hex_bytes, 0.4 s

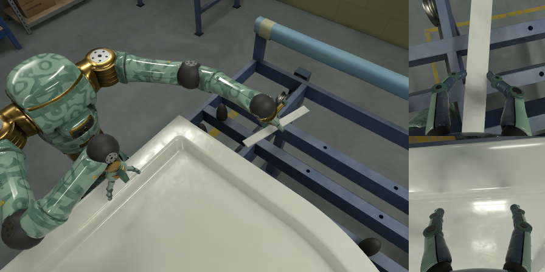R -236 679 330, 0 100 0, 65 0 76, 83, tips 0 -50 96, 0 49 97. L 209 733 556, 41 87 28, 55 0 -83, 22, tips 0 17 96, 0 -16 96. Camera 1647, -3 82 58, 100 3 0

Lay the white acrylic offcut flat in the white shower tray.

8008008008008008000008008008008008008007468FD4336A77FCA5BE8F800800800800800800
